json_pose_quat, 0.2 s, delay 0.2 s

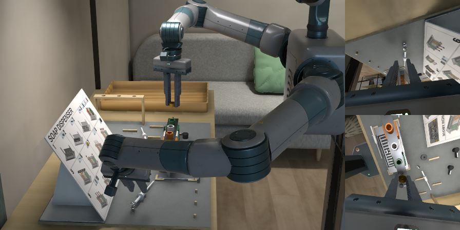R 522 -109 1042, 0 0 -100, 91 -40 0, 25. L 599 311 927, -11 -64 -76, 99 -16 0, 27. Base. Camera 406 1586 1661, 6 -93 -37, -100 -7 -1
{"right": {"position": [0.522, -0.109, 1.042], "rotation": [0.001, 0.838, 0.546, -0.003], "gripper": 0.025}, "left": {"position": [0.599, 0.311, 0.927], "rotation": [0.223, 0.714, 0.609, -0.264], "gripper": 0.027}, "base": [0.000, 0.000, 0.000]}

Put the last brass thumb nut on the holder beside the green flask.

{"right": {"position": [0.522, -0.112, 1.029], "gripper": 0.001}, "left": {"position": [0.598, 0.309, 0.927]}}
